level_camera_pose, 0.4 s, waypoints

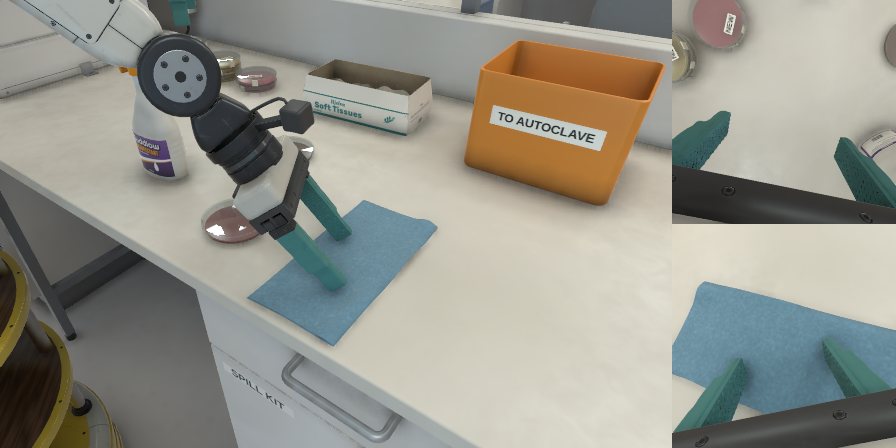R -2 368 423, 57 82 -5, -9 0 -100, 80. L -265 188 864, 0 100 0, 17 0 -99, 110. Camera 1286, 0 61 79, 100 1 0
R500592356557582495491500400080 L434547466500600500517500401110

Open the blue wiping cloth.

R489593361553585495491500400080
